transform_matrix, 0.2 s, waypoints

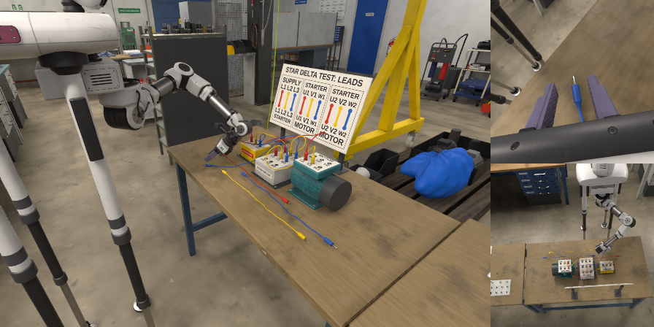R 568 59 55, -54 52 -67, 70 72 0, 41. Base. Camera 96 -963 610, 49 74 -47, 83 -55 -1
matrix: -0.479 0.695 -0.536 0.568 0.466 0.719 0.516 0.059 0.744 -0.003 -0.668 0.055; gripper: 0.041
base: 0.000 0.000 0.000

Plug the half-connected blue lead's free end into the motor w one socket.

matrix: -0.483 0.689 -0.540 0.567 0.462 0.724 0.512 0.058 0.744 -0.002 -0.668 0.040; gripper: 0.023
